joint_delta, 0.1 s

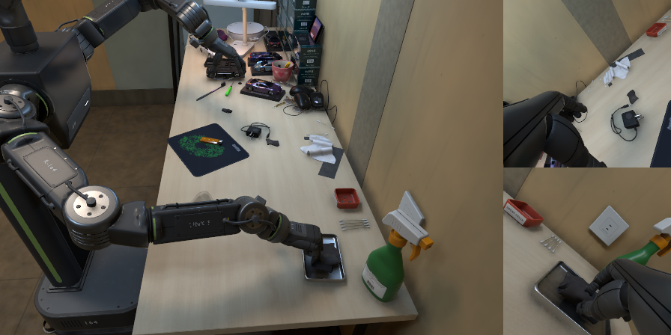R joints 67 48 -76 62 47 -31 39, 716 -387 26, 31 -3 -95, 95 -10 31, 0, tips 11 35 105, 14 51 106, 6 37 55, -8 35 49, -18 34 45. L joints 119 50 -110 113 74 -68 67, 538 182 206, 0 0 -100, -100 0 0, 81, tips 13 10 103, 18 -89 104, 3 -90 105, -11 -90 102, -24 -88 86. Torso joints 589. Camera 538 -867 696, 6 76 -64, 100 -7 0

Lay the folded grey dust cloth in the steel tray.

R504495499491508501491504t501490500i499504500m500500504r500499504l501499501
